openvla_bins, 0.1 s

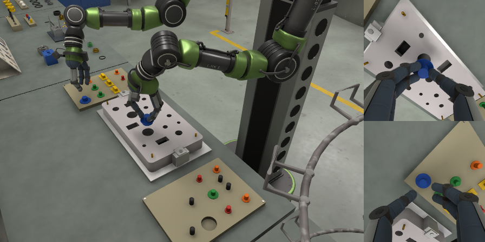R -377 -139 1101, 0 77 63, 9 -63 77, 27, tips 0 -22 145, 12 21 146, -12 21 146. L -111 -21 904, -1 77 63, -96 -17 20, 12, tips 0 15 146, 12 -15 147, -12 -15 146. Base. Camera 668, 0 -77 -64

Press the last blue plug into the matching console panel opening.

128 131 129 128 128 128 54 128 128 128 128 128 128 128 128 128 128 130 130 128 128 128 0 128 128 128 128 128 128 128 128 128 128 128 128
